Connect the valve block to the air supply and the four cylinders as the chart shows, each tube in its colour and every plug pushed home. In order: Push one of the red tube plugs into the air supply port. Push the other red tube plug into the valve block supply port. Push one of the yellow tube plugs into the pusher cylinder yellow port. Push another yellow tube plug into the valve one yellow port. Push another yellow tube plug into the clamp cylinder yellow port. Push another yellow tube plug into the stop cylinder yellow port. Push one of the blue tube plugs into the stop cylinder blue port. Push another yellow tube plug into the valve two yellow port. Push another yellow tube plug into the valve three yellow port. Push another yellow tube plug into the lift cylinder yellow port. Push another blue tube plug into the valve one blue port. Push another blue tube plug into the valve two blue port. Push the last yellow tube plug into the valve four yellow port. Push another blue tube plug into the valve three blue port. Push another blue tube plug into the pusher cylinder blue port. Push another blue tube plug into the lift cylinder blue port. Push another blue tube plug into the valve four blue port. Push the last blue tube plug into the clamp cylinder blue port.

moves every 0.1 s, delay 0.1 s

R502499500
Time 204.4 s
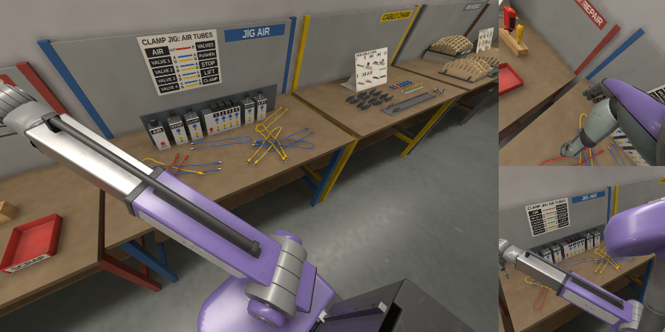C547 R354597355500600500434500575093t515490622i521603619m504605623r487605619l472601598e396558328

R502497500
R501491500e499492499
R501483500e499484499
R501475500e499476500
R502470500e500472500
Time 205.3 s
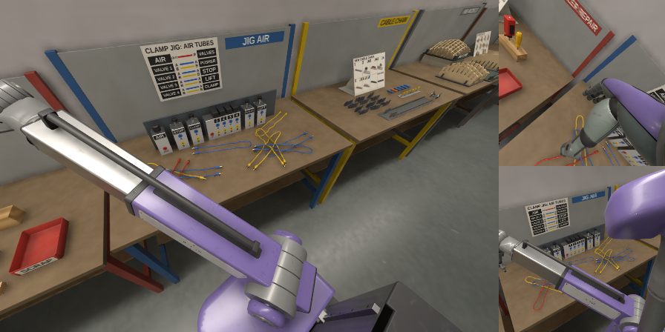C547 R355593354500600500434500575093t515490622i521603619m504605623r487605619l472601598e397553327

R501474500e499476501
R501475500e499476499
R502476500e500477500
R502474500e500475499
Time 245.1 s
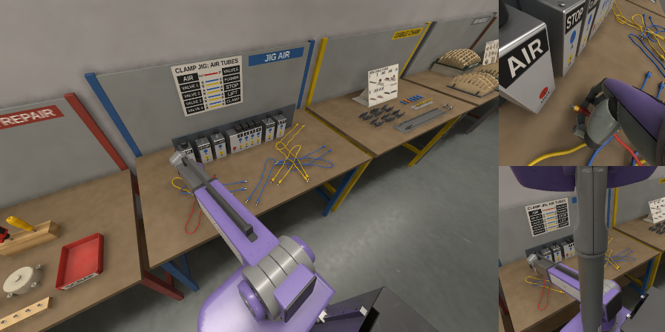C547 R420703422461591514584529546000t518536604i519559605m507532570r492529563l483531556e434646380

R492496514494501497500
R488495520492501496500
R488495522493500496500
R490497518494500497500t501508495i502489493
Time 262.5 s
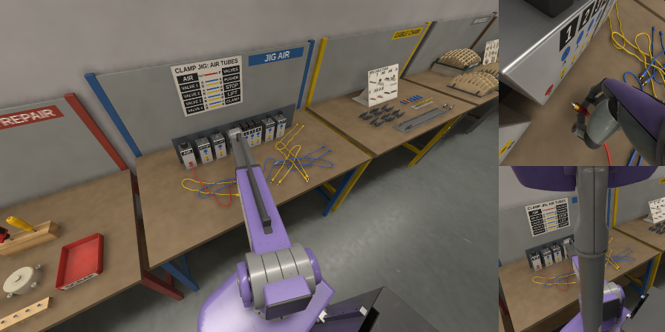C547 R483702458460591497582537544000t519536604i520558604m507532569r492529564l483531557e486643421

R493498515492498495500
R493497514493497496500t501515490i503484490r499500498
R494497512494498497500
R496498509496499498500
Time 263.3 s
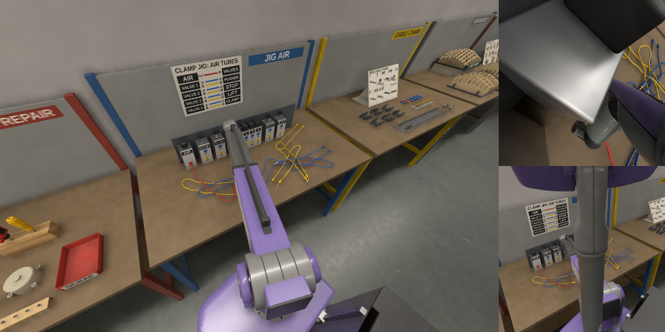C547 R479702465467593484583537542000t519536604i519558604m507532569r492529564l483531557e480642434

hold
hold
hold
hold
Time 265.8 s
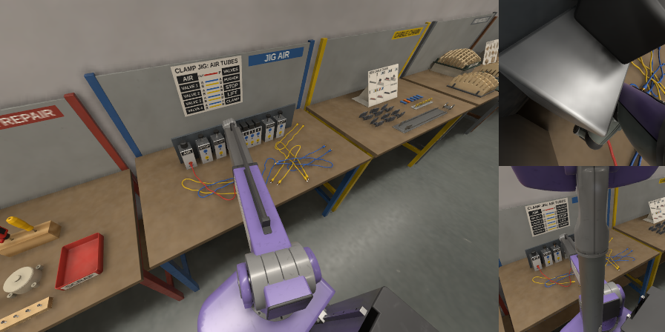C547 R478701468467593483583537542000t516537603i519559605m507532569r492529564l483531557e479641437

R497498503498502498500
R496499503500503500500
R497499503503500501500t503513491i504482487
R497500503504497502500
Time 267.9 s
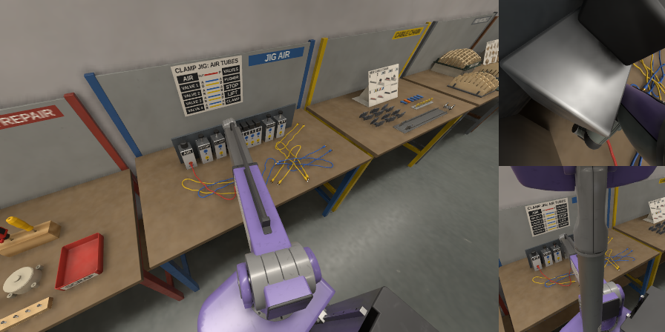C547 R478702468467593484583537542000t518537603i519559605m507532569r492529564l483531557e479641436

Rt501510495i503487491r500500499
Rt500504498i501495497
Rt500499500i501500500r499500500
Ri501501500r499500500
Rt500499500i500501500r500500499
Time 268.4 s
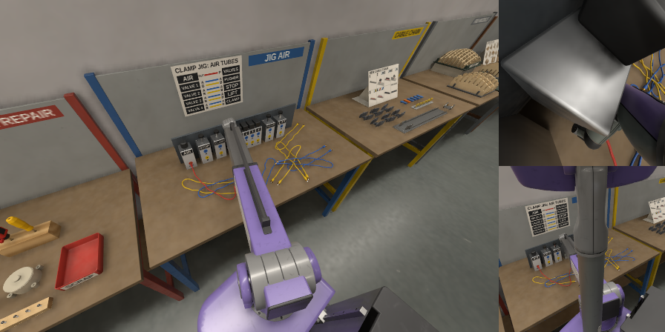C547 R478701468467593484583537542000t519536604i519560606m507532569r492528564l483531557e479641436

Rt499499500r500500499
Rt499497501i499502500
Rt499493499i499507500m500500505r500500503l500500503
Rt499489501i498509500m500501511r500499505l500500505
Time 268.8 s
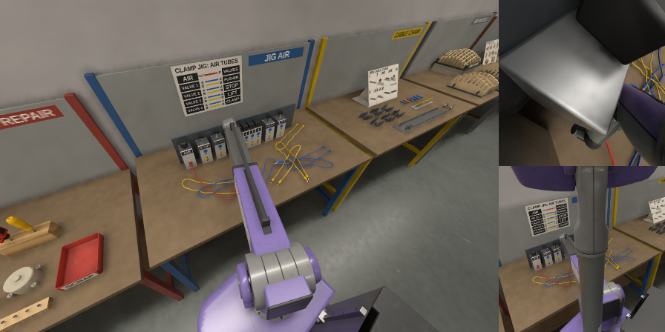C547 R478701468467593484583537542000t518533604i519562606m507532570r492528564l483531557e479641436

Rt500493501i499506500m500503513r500502509l500501510
Rt500498500m500502510l500501506
Rm499503507r500501504
Rm499501503r499501503l500501502
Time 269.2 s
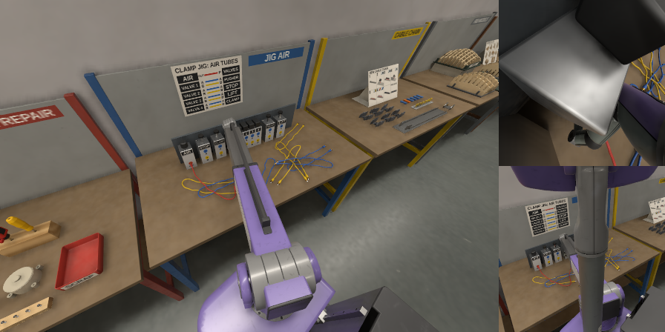C547 R478701468467593484583537542012t518525604i517570606m507534583r492530573l482531565e479641436

R500498499m500501503r499501504l500501505
R501496499m500501502l500501505
R501489498l500501502
R504481495500499500500l500500502
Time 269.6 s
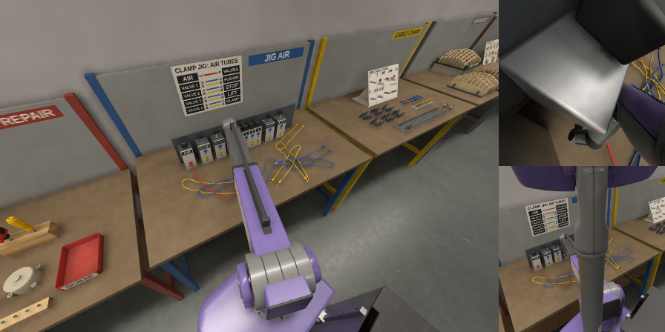C547 R478701467467593484583537542012t518526604i517570606m506536586r491531578l482532569e479640436

R510473487500496499500
R517471480501491499500
R524478476502482498500
R529488476503475497500
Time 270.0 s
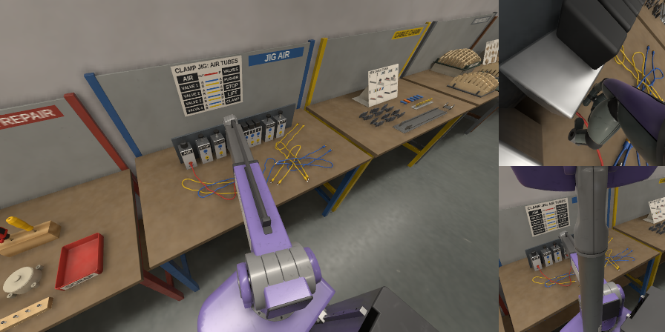C547 R482692463469593482580536548012t518526604i517570606m506536587r491531578l482532570e484632429

R531497478504471496500
R531500479505470496500
R531500479505470497500
R532498478505470498500
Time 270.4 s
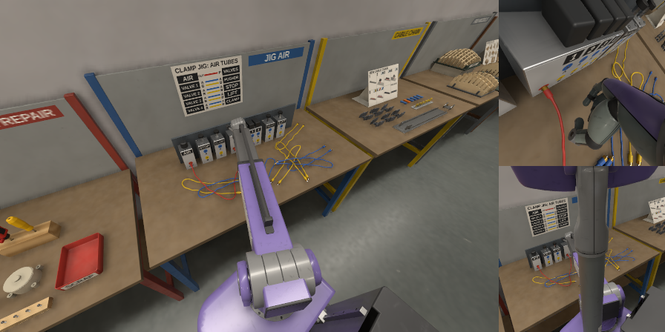C547 R494691455481596478558529576012t518526604i517570606m506536587r491531578l482532570e496633416

R532499479505470499500
R531500479506471499500
R531500479506470499500
R531500479506470500500
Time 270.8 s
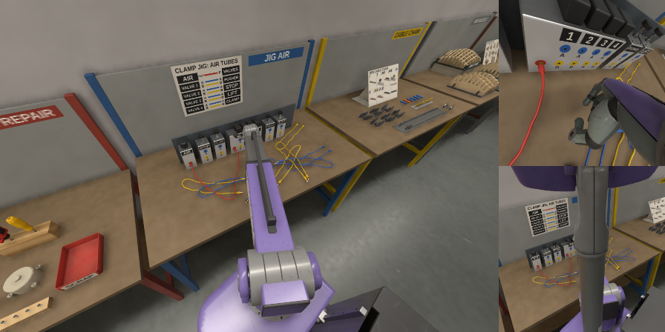C547 R506691447491597479525522594012t518526604i517570606m506536587r491531578l482532570e510633404

R532500479505470500500
R531502479505470501500
R531504478505470502500
R530506478505470502500
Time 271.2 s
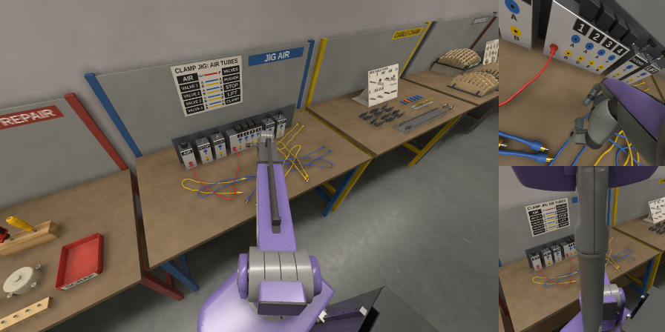C547 R517691440498599484487516598012t518526604i517570606m506536587r491531578l482532570e527635395

R530509478505470503500
R529510478505470503500
R529510478504470504500
R528508479504470504500
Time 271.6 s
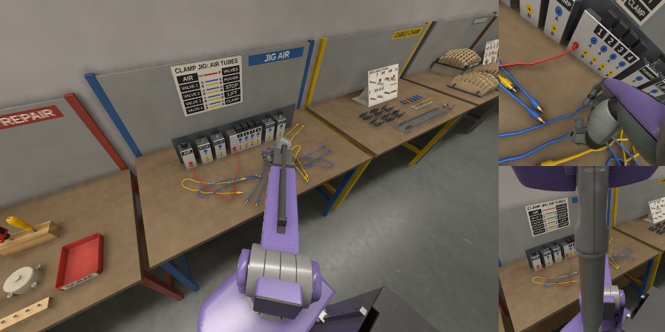C547 R529695432499600490450508586012t518526604i517570606m506536587r491531578l482532570e543639390

R526508481503473504500
R523507484502476503500
R518506488501482503500
R512504492500487502500
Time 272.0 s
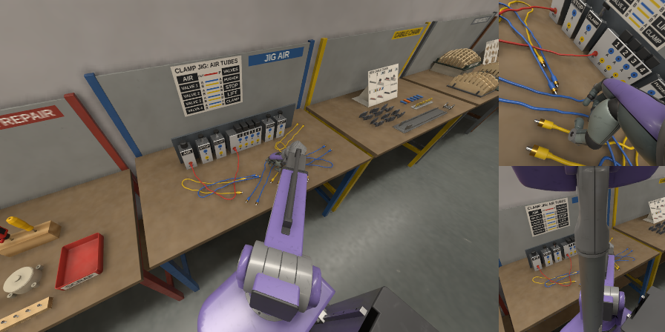C547 R538698425497600494424502565012t518526604i517570606m506536587r491531578l482532570e556643390

R507502495500493501500
hold
hold
hold
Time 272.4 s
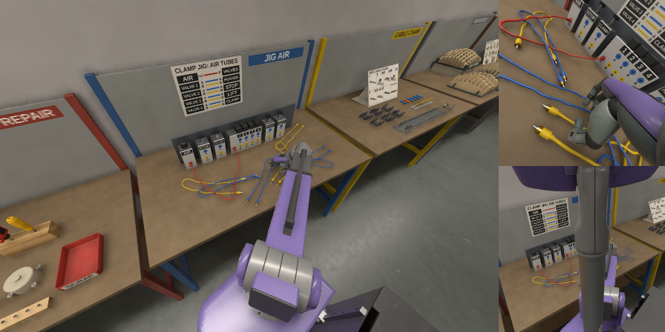C547 R540698424496600494419500558012t518526604i517570606m506536587r491531578l482532570e559644390

hold
B499497500
B499493500
R500500500 B498487500
B496481500
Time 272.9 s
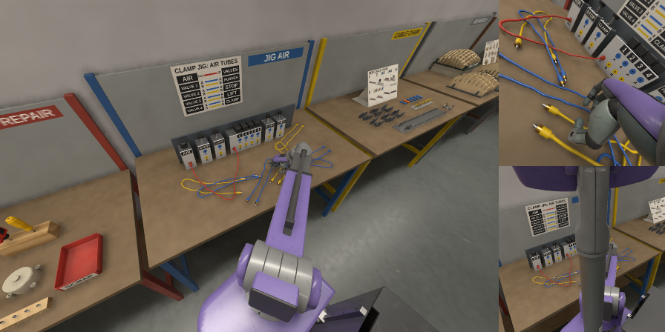C547 R543697422496600494420500560012t518526604i517570606m506536587r491531578l482532570e562643389

B495475500
B494470499
B493465499
B492459500
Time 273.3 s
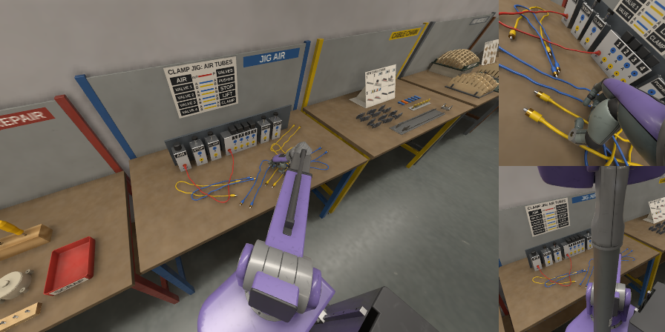C547 R542696428496600494419501559012t518526604i517570606m506536587r491531578l482532570e562642395

B491455500
B490450499
B490446499
B489442500
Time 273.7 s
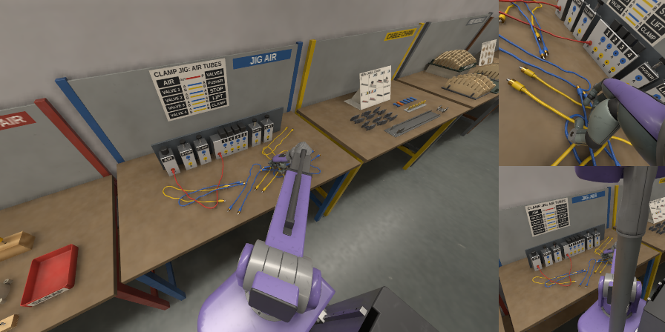C546 R545694427496600494419501559012t518526604i517570606m506536587r491531578l482532570e566640395

B488439500
B487436499
B487433499
B486431499
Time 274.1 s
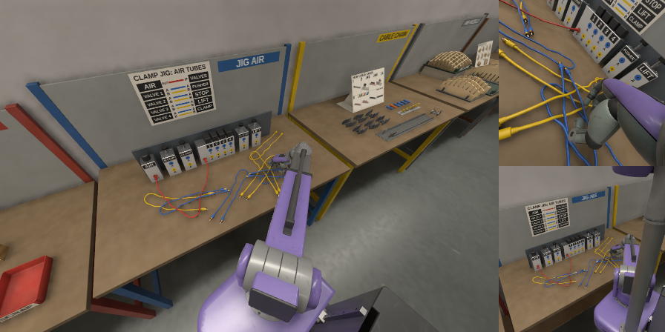C547 R546702429496600494419500559012t518526604i517570606m506536587r491531578l482532570e567648397

B486429499
B486427499
B486427499
B485426499
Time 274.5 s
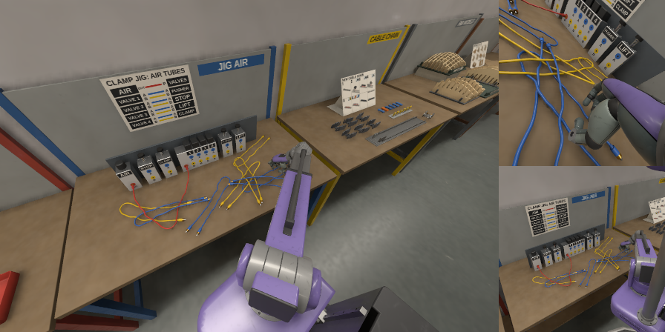C548 R546700428496600494419500559012t518526604i517570606m506536587r491531578l482532570e567645396

B485426499
B486426499
B486428500
B486429500
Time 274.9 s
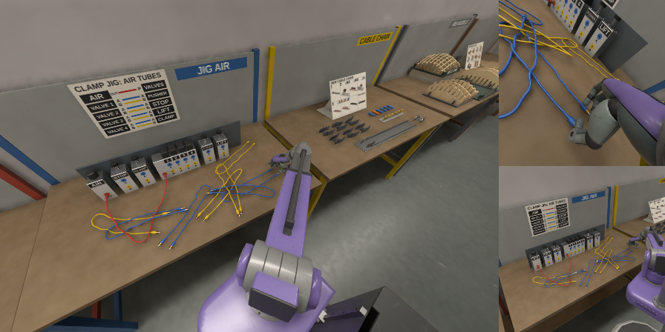C547 R546700429496600494419500558012t518526604i517570606m506536587r491531578l482532570e568646397

B486431499
B487432499
B487435499
B488438499
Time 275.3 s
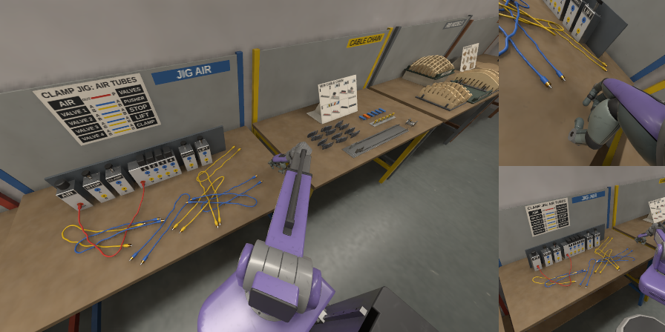C547 R546697426496600494420500559012t518526604i517570606m506536587r491531578l482532570e567642393

B489442499
B490446500
B490450500
B491454499
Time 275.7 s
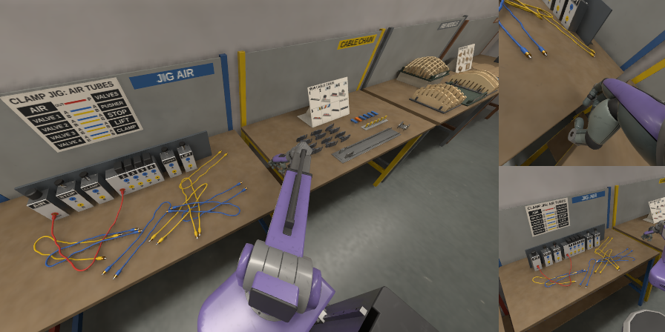C548 R546702424496600494419500559012t518526604i517570606m506536587r491531578l482532570e566647391

B492459499
B493465500
B494469500
B495475500
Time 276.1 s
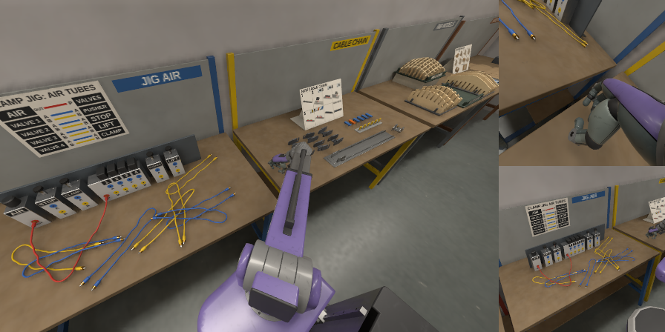C547 R542697427496600494419500558012t518526604i517570606m506536587r491531578l482532570e561642394

B496480500
B497486500
B498491500
hold
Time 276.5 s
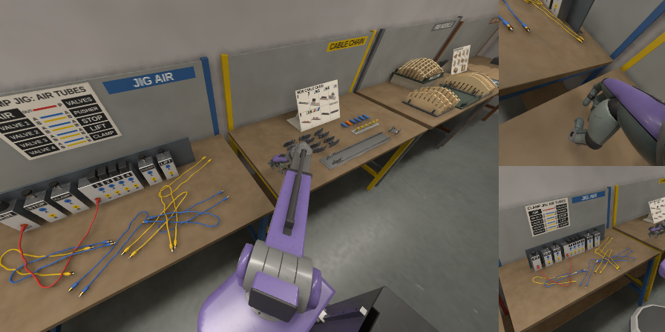C547 R542699423496600494419500558012t518526604i517570606m506536587r491531578l482532570e561645390

hold
hold
hold
R490498494
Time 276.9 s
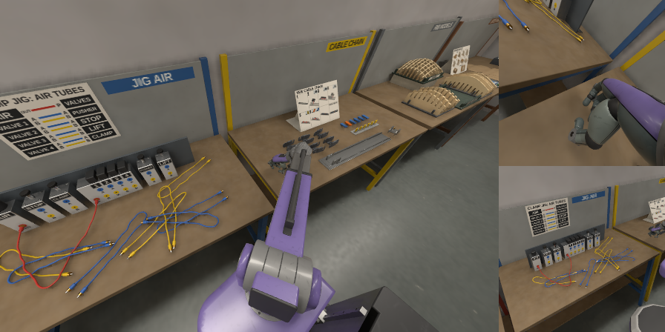C547 R539698425496600494419500558012t518526604i517570606m506536587r491531578l482532570e558644391

R479497488
R465497479500499500500
R457497474
R449496473500499500500
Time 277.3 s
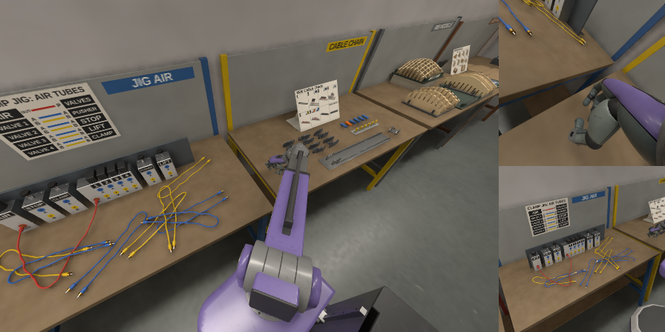C547 R531698420497600494418501558012t518526604i517570606m506536587r491531578l482532570e548643385

R444495475500499500500
R440495482500498500500
R439496489
R438496495500498501500
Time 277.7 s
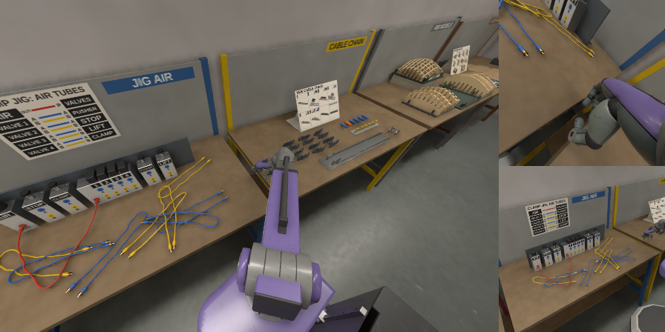C547 R512697410497600494417501556012t518526604i517570606m506536587r491531578l482532570e532642375

R437495496
R436495495
R437495493500499501500
R438495490
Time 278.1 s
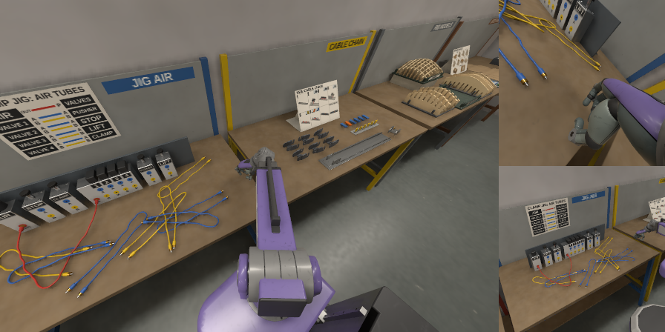C547 R489696408497600494417501555012t518526604i517570606m506536587r491531578l482532570e514641373

R439494488
R440495484500499501500
R440495482
R440496479501498501500
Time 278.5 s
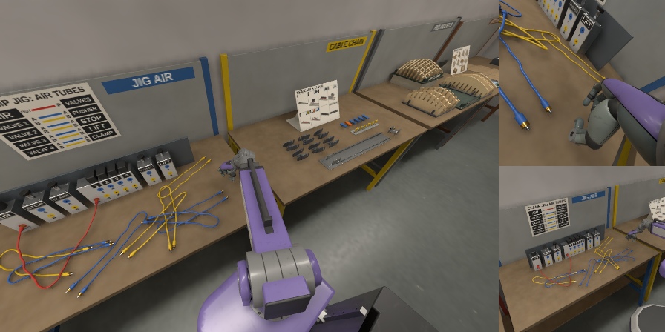C547 R466694403498600494416501554012t518526604i517570606m506536587r491531578l482532570e496639369

R441495478
R442496475
R443496473500499501500
R444498470
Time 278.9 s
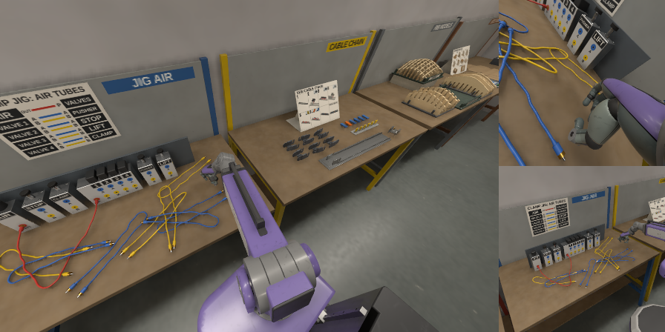C547 R444693394498600494415501553012t518526604i517570606m506536587r491531578l482532570e479638361

R445499468
R447501467500499501500
R448502466
R449503465
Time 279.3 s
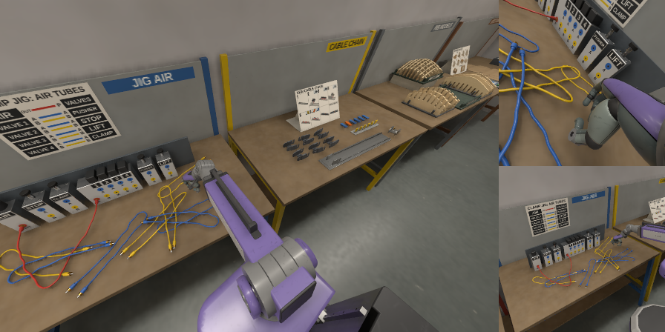C547 R424693382498600494415501552012t518526604i517570606m506536587r491531578l482532570e463638352

R449503463500499501500
R451504462
R452504460499499501500
R454505457499499501500
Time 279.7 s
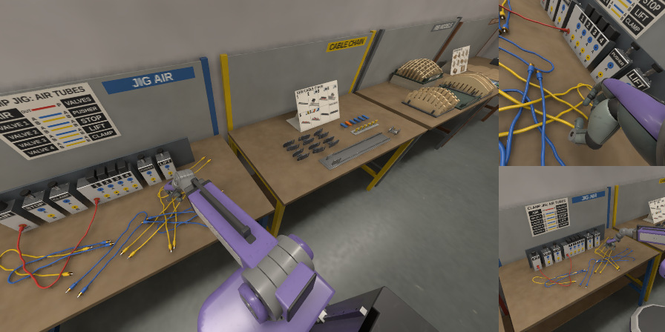C547 R405694368498600495414501551012t518526604i517570606m506536587r491531578l482532570e448640341

R457505455
R460505452500498501500
R463505449
R472506444
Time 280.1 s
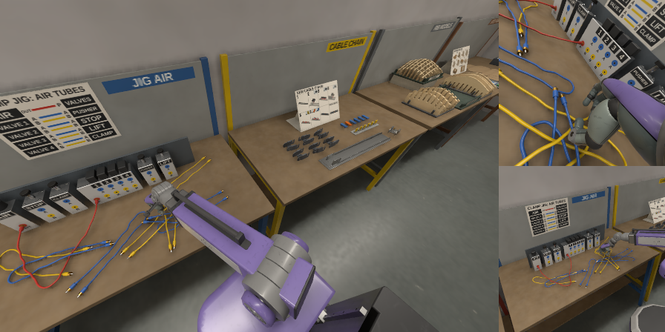C547 R388696351497600494413501550012t518526604i517570606m506536587r491531578l482532570e435642327

R480507443499499501500
R482506449
R480505459500498501500
R479503471
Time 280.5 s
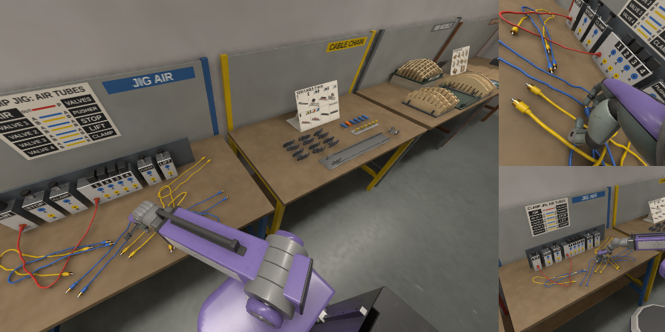C547 R380699331497600494413500549012t518526604i517570606m506536587r491531578l482532570e429644312

R482502482
R489501491499500500500
R496500497
hold
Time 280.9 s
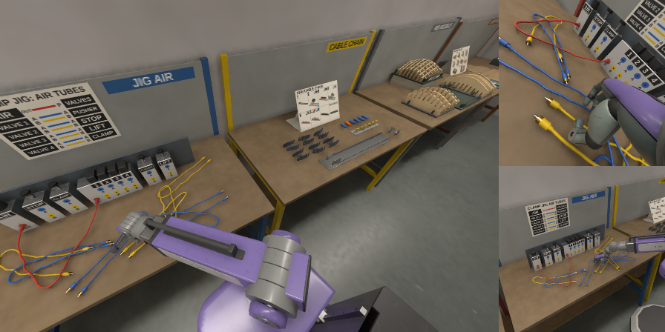C547 R374700324497600494412500548012t518526604i517570606m506536587r491531578l482532570e424645309

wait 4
R501499501
hold
R502499501
hold
hold
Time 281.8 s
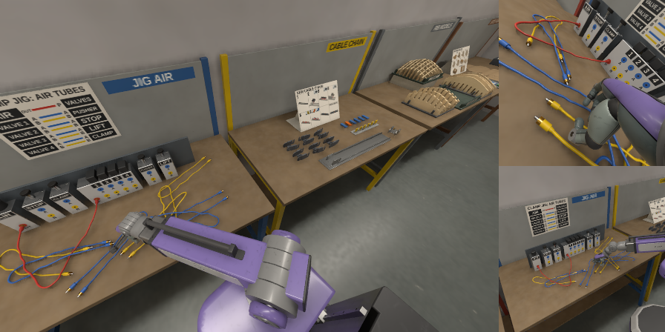C547 R374700324497600494412500548012t518526604i517570606m506536587r491531578l482532570e425645309

hold
R499504501499500498500
R497513501497500494500
R496521501495501492500
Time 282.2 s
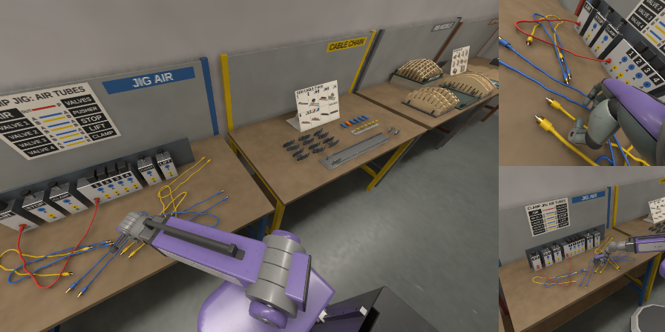C547 R373702324500600493412503548012t518526604i517570606m506536587r491531578l482532570e423646310

R496524500495501492500
R498521499497501495500
R499516498
R501511498
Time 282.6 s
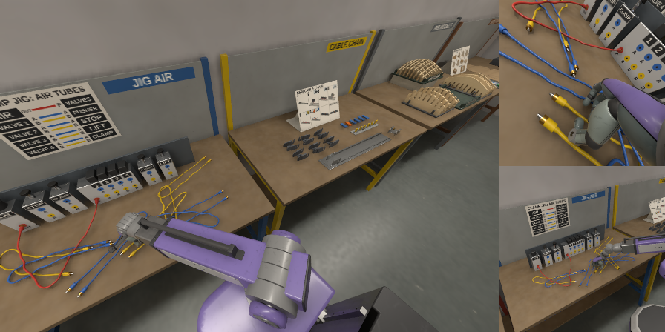C547 R372710324507599488413512549012t518526604i517570606m506536587r491531578l482532570e418651311

R501505499
R500503497
R497501493i500500501
R495500489
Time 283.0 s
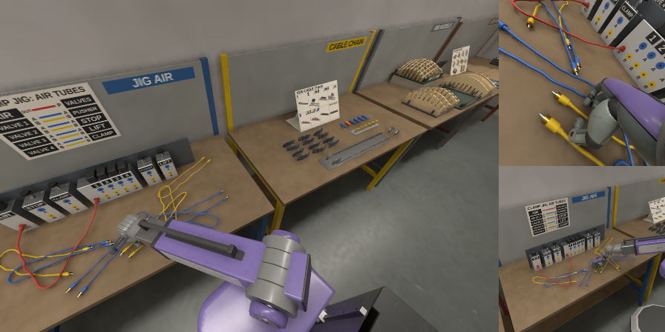C547 R372711323507599488414512549011t518526604i518568604m506536587r491531578l482532570e417652310

R494500487
R494500487
R494500487
R495500490i499502502
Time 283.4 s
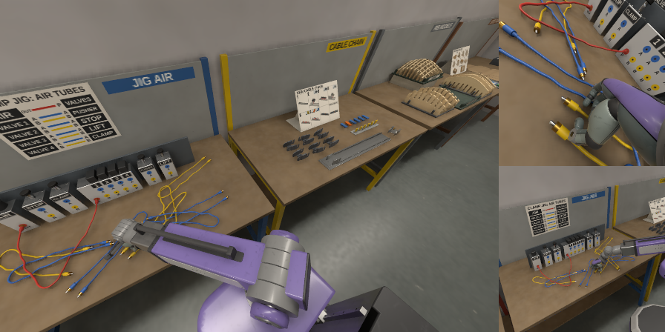C547 R369711318507599488413512549011t517526604i518568604m506536587r491531578l482532570e415652307

hold
R499500498
Ri499503502
Rt500500501
